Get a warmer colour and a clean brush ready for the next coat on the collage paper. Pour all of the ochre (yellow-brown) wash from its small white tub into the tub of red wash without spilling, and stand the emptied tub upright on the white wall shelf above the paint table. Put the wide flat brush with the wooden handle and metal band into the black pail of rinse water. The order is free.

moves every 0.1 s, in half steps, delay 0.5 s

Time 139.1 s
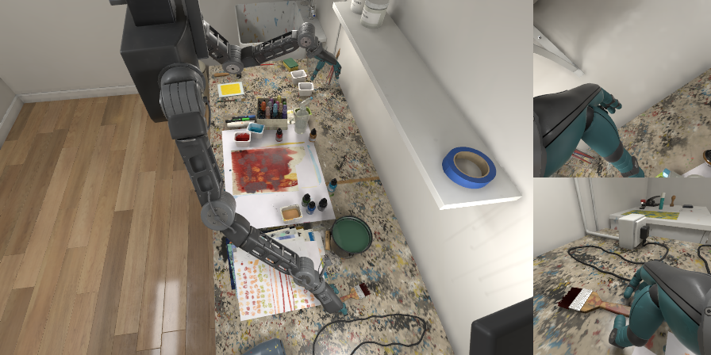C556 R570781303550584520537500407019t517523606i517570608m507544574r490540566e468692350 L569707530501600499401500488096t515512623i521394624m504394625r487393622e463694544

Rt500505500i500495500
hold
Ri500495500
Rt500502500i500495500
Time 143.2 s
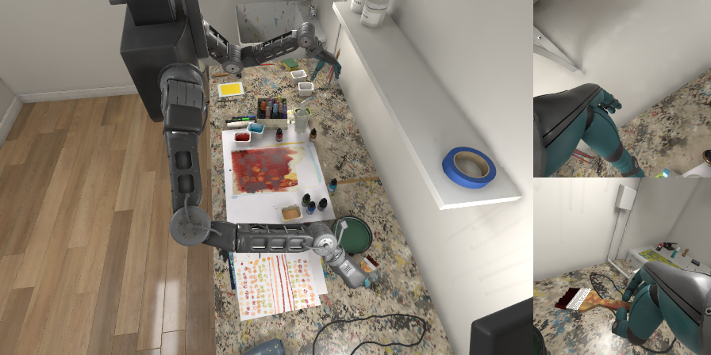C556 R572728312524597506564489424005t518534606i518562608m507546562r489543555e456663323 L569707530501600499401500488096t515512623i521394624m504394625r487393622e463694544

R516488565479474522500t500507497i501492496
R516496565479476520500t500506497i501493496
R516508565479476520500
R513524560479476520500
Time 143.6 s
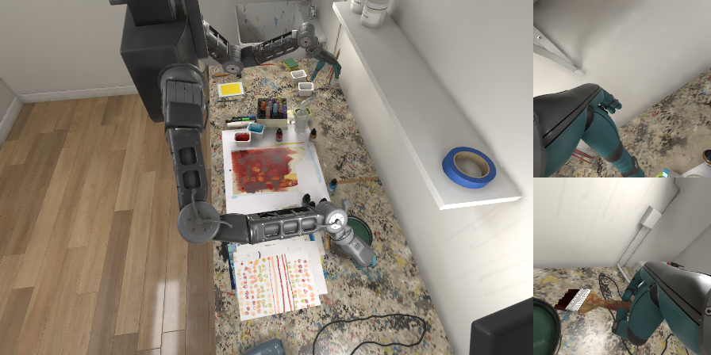C556 R575722323509599493578489439005t518534606i518562608m507546562r489543555e464657322 L569707530501600499401500488096t515512623i521394624m504394625r487393622e463694544

R511544550479476520500
R508564535482480516500
R504588519489488510500
R502602511
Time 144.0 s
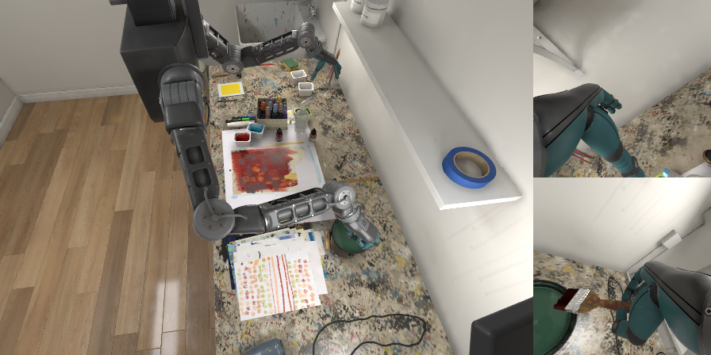C556 R577720336497597477589493456005t518533606i518562608m507546562r489543556e473663327 L569707530501600499401500488096t515512623i521394624m504394625r487393622e463694544

R501596506t501507497i501492496
R501578504t501509496i501491495
R501556502t501511495i502489494
R500538500t500507497i501493496
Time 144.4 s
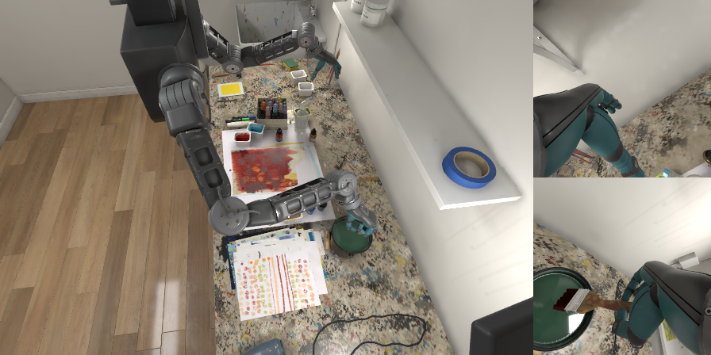C556 R579730345489592463596500471005t518533606i518562608m507546562r489543556e478671334 L569707530501600499401500488096t515512623i521394624m504394625r487393622e463694544

R500520502
hold
hold
hold
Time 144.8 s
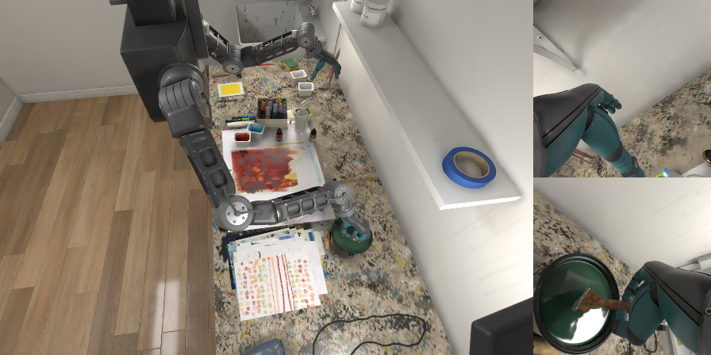C556 R579748346489592463596500472005t518533606i518562608m507546562r489543556e479679340 L569707530501600499401500488096t515512623i521394624m504394625r487393622e463694544

Rt500503498i501496498
R500498500t501500500i500499500
Rt500498501i500502500
R500496498t500496501i500505500
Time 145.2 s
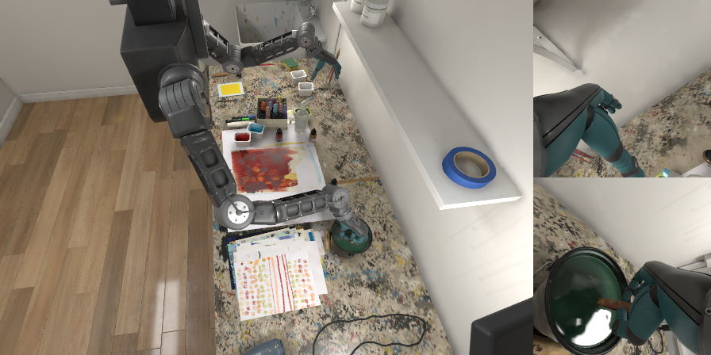C556 R579752346489592463596500472005t518533606i518562608m507546562r489543556e479680341 L569707530501600499401500488096t515512623i521394624m504394625r487393622e463694544

Rt498489500i499511500m500499503r500499502
Rt498489501i498511500m500498507r500499505
Rt499492501i499507500m500498507r500499505
Rt499496500m500499507r501499505
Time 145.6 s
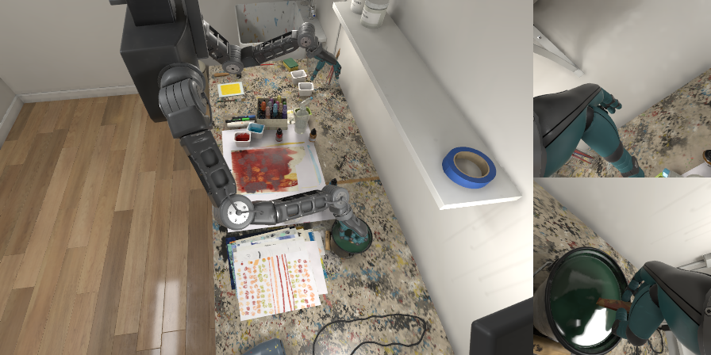C556 R579751346489592463596500472006t518533606i518562608m507546562r489543556e479680341 L568707530501600499401500488096t515512623i521394624m504394625r487393622e463694544

Rm500500505r501499505
Rm500500504r500499504
Rt500497500i499504500r500499503
R500486502t499491509i498513513
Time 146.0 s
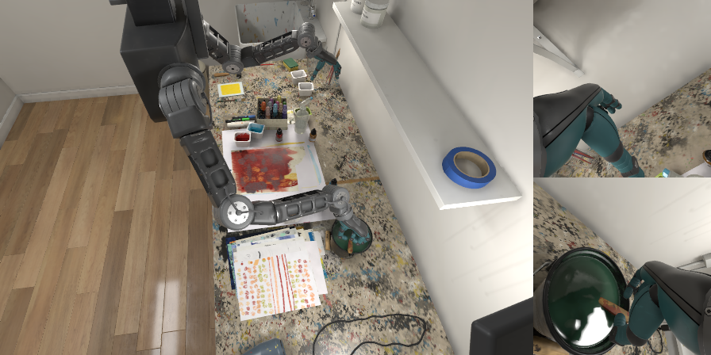C556 R579751346489592463596500471022t517522607i516573608m507544567r489542559e479680341 L569707530501600499401500488096t515512623i521394624m504394625r487393622e463694544

R500470502t500483516i499524517
R501448502503504495500t500475515i500524512e497478479
R499434504511510490500t499481507
R488428509516516483500t500489501
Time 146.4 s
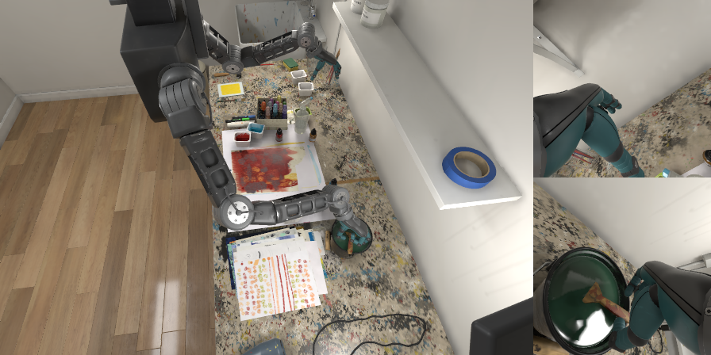C556 R579751346489592463596500471025t516519607i517575608m507543573r490541565e479680341 L569707530501600499401500488096t515512623i521394624m504394625r487393622e463694544

R472432514519520480500t499496499
R451450524521520478500
R438472529521522478500
R429492533521522478500
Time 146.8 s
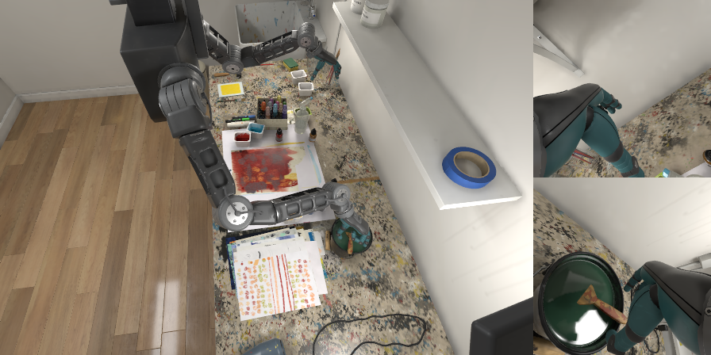C556 R579744347491593465595498470061t516497624i515603624m507543574r490540566e478676337 L568707530500600499401500488096t515512623i521394624m504394625r487393622e463694544

R424500534521522478500e443480472
R424504534521520478500
R424506534521520478500
R424508536521522478500
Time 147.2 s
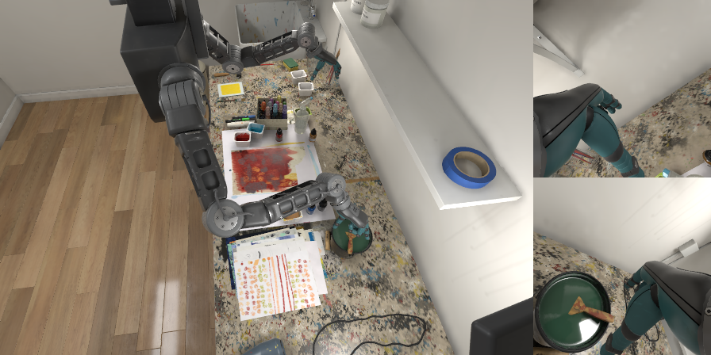C556 R573731351501598479589490456069t515490624i515604624m507543574r490540566e468670329 L569707530501600499401500488096t515512623i521394624m504394625r487393622e463694544

R424508536521522478500
R424506534521522478500e424514507
R424506534521522478500e421516513
R424508534521520478500e417520522
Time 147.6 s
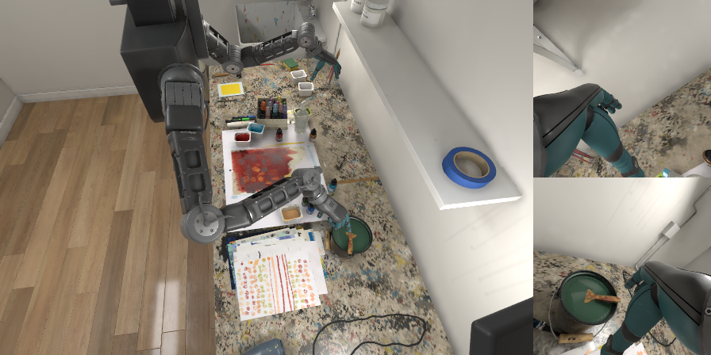C556 R558731358515599493579484441069t515490623i515604624m507543574r490540566e456667325 L569707530500600499401500488096t515512623i521394624m504394625r487393622e463694544

R424512536521520478500e411522529
R424516534521522478500e412522535
R426524534522522476500e414520542
R431536531522522476500e417520549
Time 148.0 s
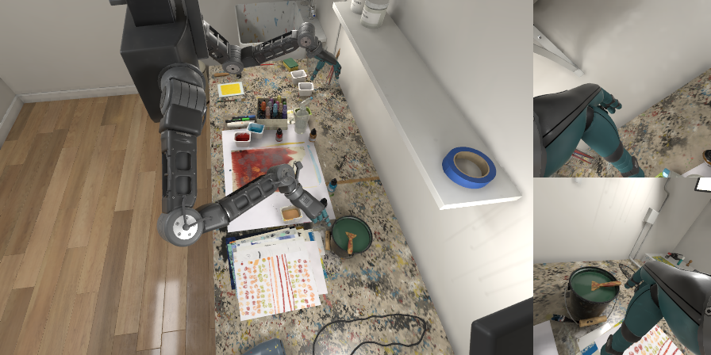C556 R543732366530595504566482427069t515490623i515604624m507543574r490540566e440670326 L569707530501600499401500488096t515512623i521394624m504394625r487393622e463694544

R436544530521520478500e424520554
R445556526521520478500e434522556
R452566522521522478500e445526559
R463568516520520478500e462528557
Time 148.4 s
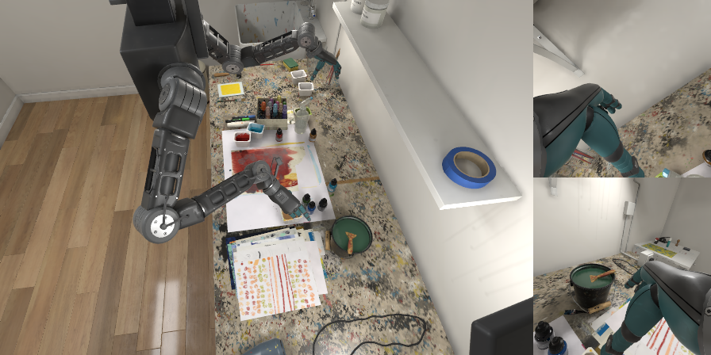C556 R528734373546588513551485415069t515490623i515604624m507543574r490540566e422675333 L569707530500600499401500488096t515512623i521394624m504394625r487393622e463694544

R475564513517518481500e476526550
R486550507513512487500e488522536
R493534504511508490500e495516523
R496518501
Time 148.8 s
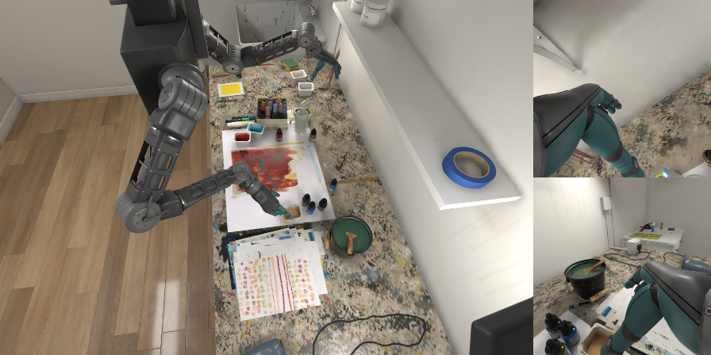C556 R516744379562577517536492407069t515490623i515604624m507543574r490540566e408679345 L568707530500600499401500488096t515512623i521394624m504394625r487393622e463694544

R498506500502502499500
hold
hold
hold
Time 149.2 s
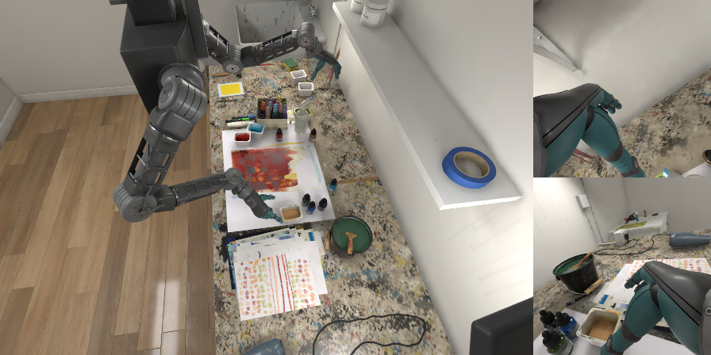C556 R511755382572567518524499403069t515490623i515604624m507543574r490540566e405684353 L568707530500600499401500488096t515512623i521394624m504394625r487393622e463694544

Ri501500500m499500503
Rt500499500i502501500m499500518r500498511
Rt500498500i504502500m498519540r498509538
Ri505503500m498550545r497538553
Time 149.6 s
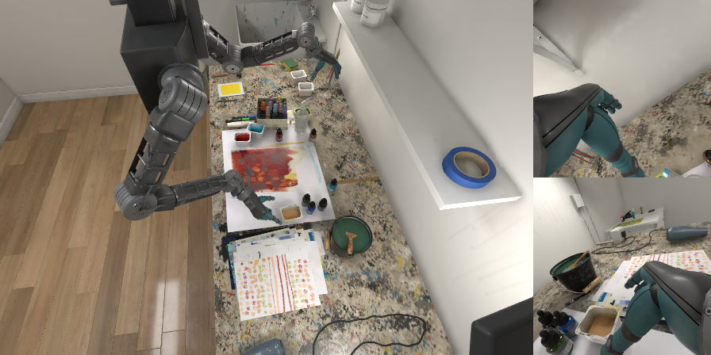C556 R511757382574565518523501403069t515490623i515604624m507543574r490540566e404684353 L569707530501600499401500488096t515512623i521394624m504394625r487393622e463694544

Rm499559530r496564540
Rm500543510r498556516
Rm500520500r501526502
Rm500506499r501510498
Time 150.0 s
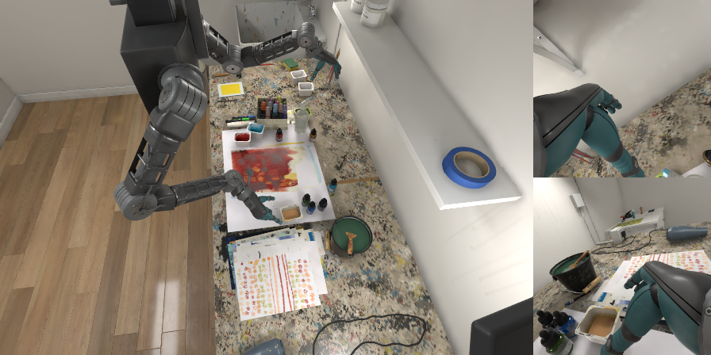C556 R511757382574565518523500403069t515489623i517604625m506542587r490538574e404684353 L569707530501600499401500488096t515512623i521394624m504394625r487393622e463694544

Rr501504499
hold
hold
hold
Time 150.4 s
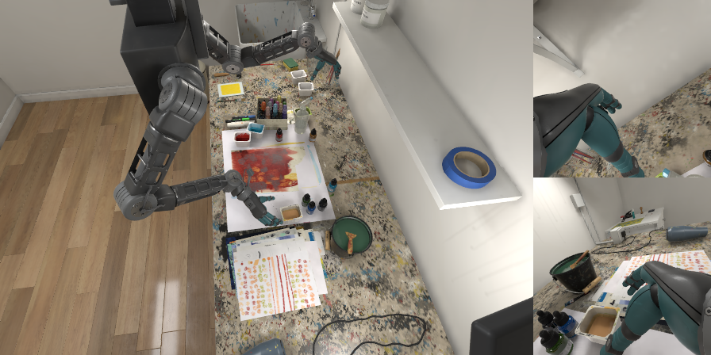C556 R511757382574565518523500403096t515488623i521606624m504603626r486601623e404684353 L569707530501600499401500488096t515512623i521394624m504394625r487393622e463694544

hold
hold
R512510503t500509501i500490501m500492500r500492500
R525524506m500488500r500488500
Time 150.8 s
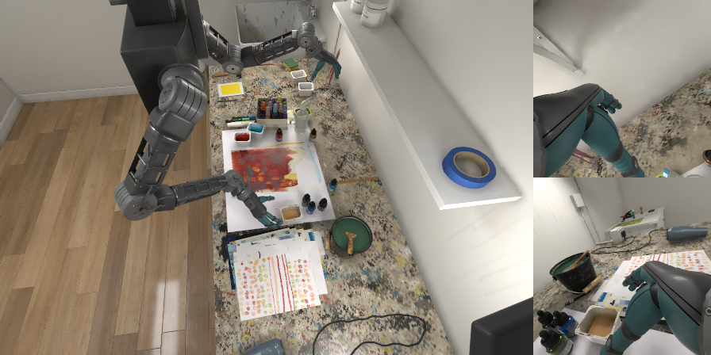C556 R511757382574565518523500403096t515488623i521606624m504606625r487606622e404684353 L569707530501600499401500488096t515512623i521394624m504394625r487393622e463694544

R542540512t500508501
R554552515500498500500t500505500i500497500r500496500
R557552513t500506501i500496501m499500500
R549544509t500501500i500498500m500499500e548536521
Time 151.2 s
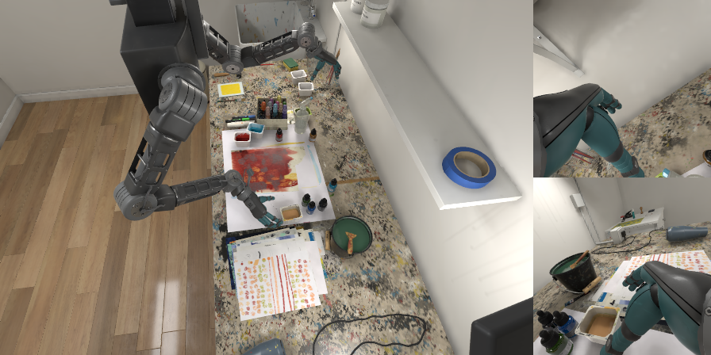C556 R511757382574565518523500403096t515488623i521605624m504606625r487606622e405685354 L568707530501600499401500488096t515512623i521394624m504394625r487393622e463694544

R535532508
R523522505t500499500i500501500
R512512503
R504504501
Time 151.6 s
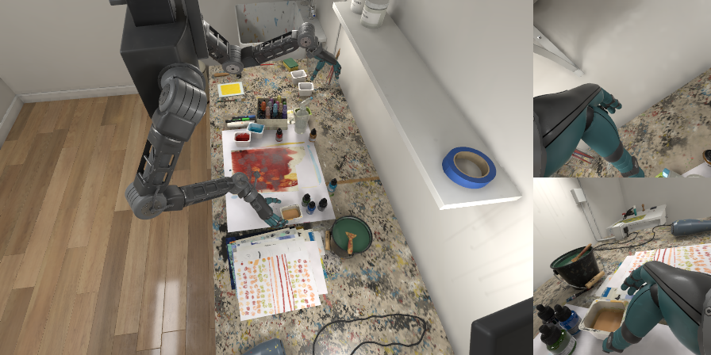C556 R520766384574565518524500403081t515499624i521595625m504594625r488595622e413694359 L568707530501600499401500488096t515512623i521394624m504394625r487393622e463694544

hold
hold
Rt500503500i500496500m500495500r500496500
R500498500
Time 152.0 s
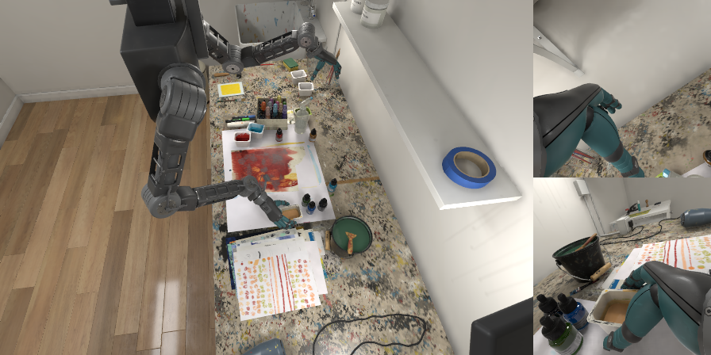C556 R527772386574565518524500403079t515500625i521594625m504594625r488595622e419698362 L569707530501600499401500488096t515512623i521394624m504394625r487393622e463694544

Rt500503500i500496500m500495500r500496500
Rt500503500i500496500m500495500r500496500
Rt500503500i500496500m500495500r500496500
Rt500503500i500496500m500495500r500496500
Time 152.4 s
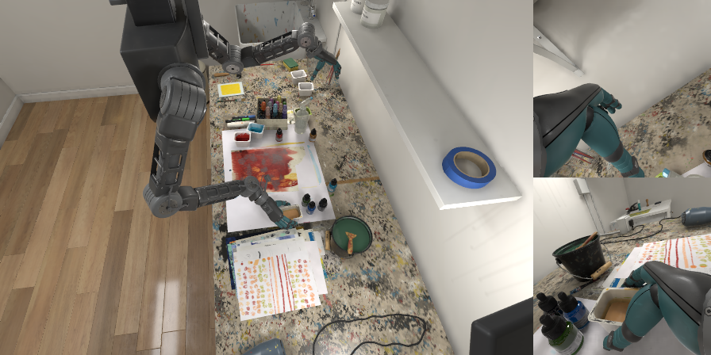C556 R527772386574565518524500403079t515500625i521594626m504594625r488595622e419698362 L568707530500600499401500488096t515512623i521394624m504394625r487393622e463694544

Rt500503500i500495500m500495500r500496500
Rt500503500i500495500m500495500r500496500
Rt500503500i500495500m500495500r500495500
Rt500503500i500495500m500495500r500495500
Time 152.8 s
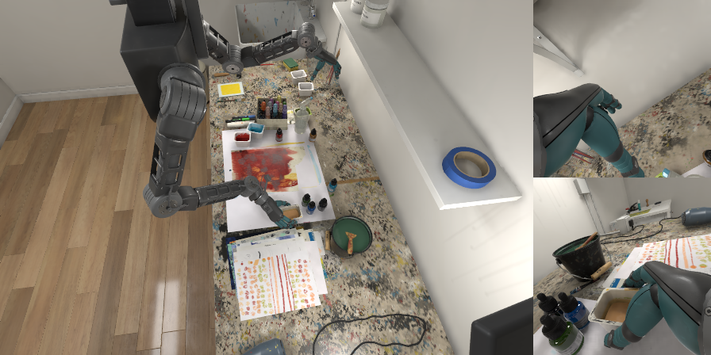C556 R527772386574565518524500403068t515504625i521588626m504586625r488589622e419698362 L569707530501600499401500488096t515512623i521394624m504394625r487393622e463694544

Rt500499500i500495500m500499500r500495500
R500498500i500495500m500501500r500495500
R498486500t500507500i500497500m500498500r500494500
R496470501t501517499i500494499m500495499
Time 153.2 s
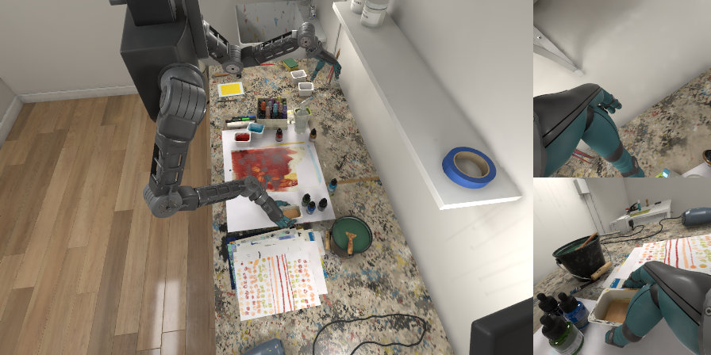C556 R527772386574565518524500403059t515507625i521582626m504580625r488584622e419698362 L569707530501600499401500488096t515512623i521394624m504394625r487393622e463694544

R485452503t502523497i500491498m500493498r500497499
R472440508t501520497i500490498r500496499e470474479
R456436521498494500500t501520497i500486498m500491498
R450440540494486499500t500519498
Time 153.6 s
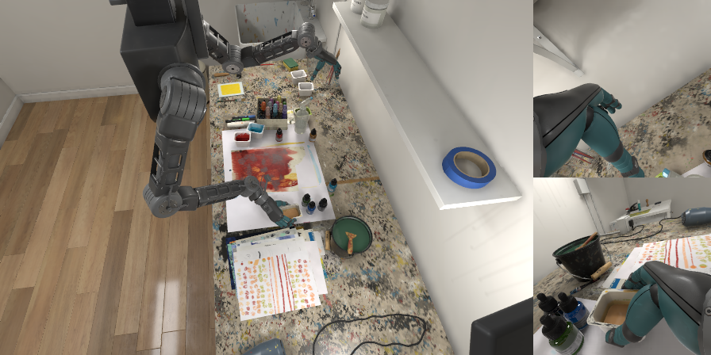C556 R527771386574565518524500403057t515506625i521578626m504579626r488577622e418697362 L569707530501600499401500488096t515512623i521394624m504394625r487393622e463694544

R449458560492476498500m500492499
R454476574492468498500t500520497i499488498r500496499
R461488581490464498500e498486483
R464496584490464498500
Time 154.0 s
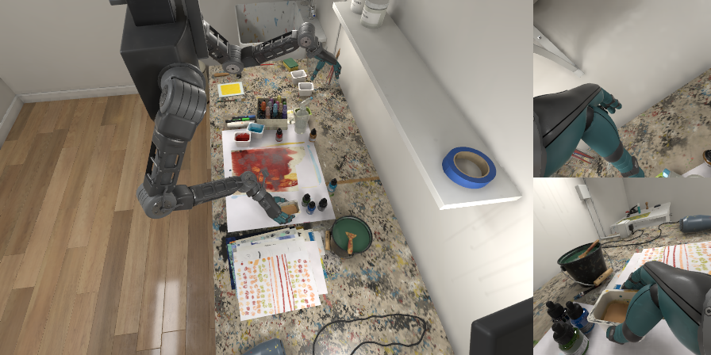C556 R523761387573565518524500403050t516512624i521578625m504577625r487576622e412692358 L569707530500600499401500488096t515512623i521394624m504394625r487393622e463694544

R466500586490464498500
R464500586490462500500
R464500586490462500500
R466500586492464498500e513506497
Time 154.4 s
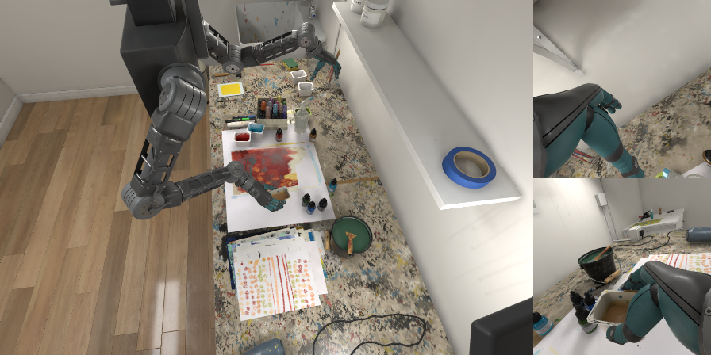C556 R513753400569566528541495409050t516511624i521577625m504576625r487575621e408687355 L568707530500600499401500488096t515512623i521394624m504394625r487393622e463694544

R466500586492464498500
R466498586490464500500
R464500584490464500500
R464500586490464498500t499520497
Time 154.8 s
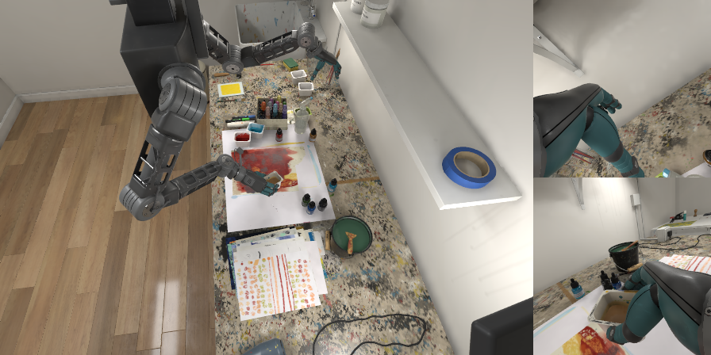C556 R505753418561568540563488424050t516511624i520577625m504576625r487575621e408688354 L568707530500600499401500488096t515512623i521394624m504394625r487393622e463694544

R466500586490462498500
R466498586490462500500
R466498586492464500500
R466498586492464500500e520522521
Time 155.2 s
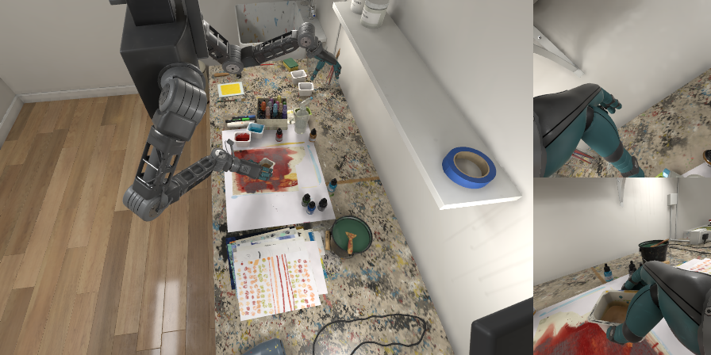C556 R497753437550571549580483443050t516511624i520577625m504576625r487575621e411690356 L569707530501600499401500488096t515512623i521394624m504394625r487393622e463694544

R467498589492464500500e523524524
R468498585490464498500e523524526
R470500575492470498500
R473500562494474501500
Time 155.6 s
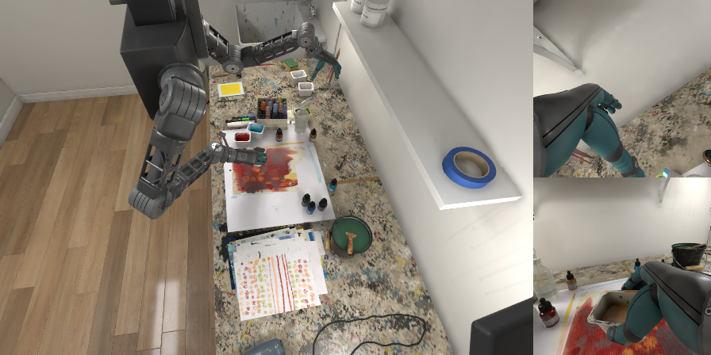C556 R489753455537574556592478468050t515511624i520577625m504576625r487575621e413693359 L569707530501600499401500488096t515512623i521394624m504394625r487393622e463694544

R482498543496480501500
R489498528496486499500
R494500515
hold
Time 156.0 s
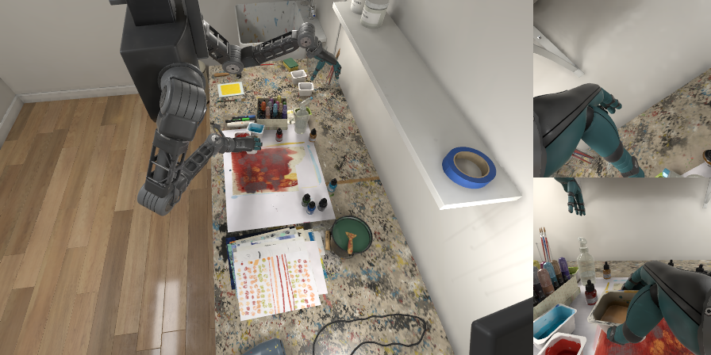C556 R482753473524578558597476493050t515511624i520577625m504576625r487575621e417698365 L569707530501600499401500488096t515512623i521394624m504394625r487393622e463694544

hold
hold
hold
hold
